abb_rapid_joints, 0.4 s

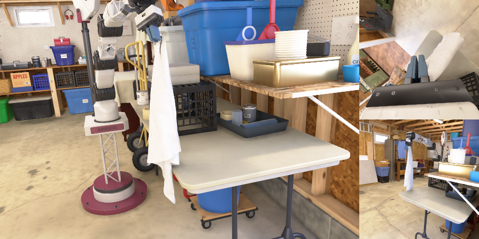R joints 81 42 2 43 2 62 -124, 214 -1200 1286, 11 -49 -87, -65 63 -43, 3. Camera -3 -2274 1270, 25 93 -27, 96 -28 -6
MoveAbsJ [81.1,42.5,2.1,43.3,1.9,62.1,-123.8], vmax, fine, tool0;
g_MoveTo 3.3;

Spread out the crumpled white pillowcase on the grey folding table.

MoveAbsJ [79.1,40.1,4.1,47.9,2.4,62.9,-123.0], vmax, fine, tool0;
g_MoveTo 2.8;
